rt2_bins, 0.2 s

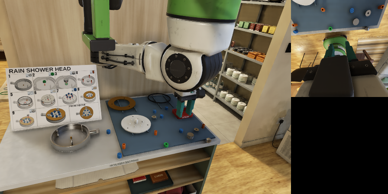R 518 -174 1046, 0 0 -100, 0 -100 0, 38. Base. Camera -5 287 1463, 78 -41 -47, -43 -90 7

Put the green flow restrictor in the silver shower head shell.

0 137 145 97 128 128 128 152 128 128 128
